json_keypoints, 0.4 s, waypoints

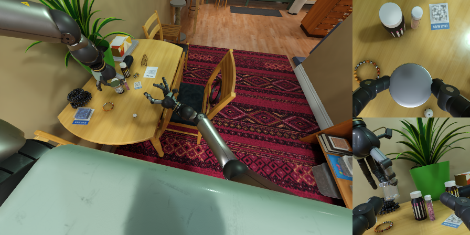R 537 243 138, 26 91 31, 96 -23 -15, 69, tips 0 -44 145, 23 103 129, 0 43 147, -23 103 129. L 514 430 167, 32 13 -94, 36 -93 -1, 44, tips 0 31 144, 23 -78 144, 0 -30 146, -23 -78 144. Camera 120 17 606, 50 11 -86, 21 -98 0
{"right": {"points": [505.4, 133.5, 100.7, 494.3, 253.3, 144.4, 579.8, 233.2, 130.8], "thumb": [0.0, -44.0, 144.5], "index": [23.0, 102.5, 129.0], "middle": [0.0, 42.5, 146.5], "ring": [-23.0, 102.6, 129.0]}, "left": {"points": [475.9, 414.5, 279.9, 525.2, 400.0, 166.9, 502.3, 459.4, 167.2], "thumb": [0.0, 31.0, 144.2], "index": [23.0, -78.4, 144.5], "middle": [0.0, -30.3, 145.9], "ring": [-23.0, -78.4, 144.4]}}

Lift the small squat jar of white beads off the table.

{"right": {"points": [505.3, 133.9, 100.4, 493.8, 253.8, 144.1, 579.9, 233.6, 130.4], "thumb": [0.0, -44.6, 144.7], "index": [23.0, 102.6, 128.9], "middle": [0.0, 43.2, 146.4], "ring": [-23.0, 102.6, 128.9]}, "left": {"points": [516.3, 319.0, 290.3, 563.7, 325.8, 177.6, 532.8, 363.9, 177.5], "thumb": [0.0, -3.1, 130.6], "index": [23.0, -78.1, 144.6], "middle": [0.0, 19.1, 119.9], "ring": [-23.0, -78.1, 144.6]}}
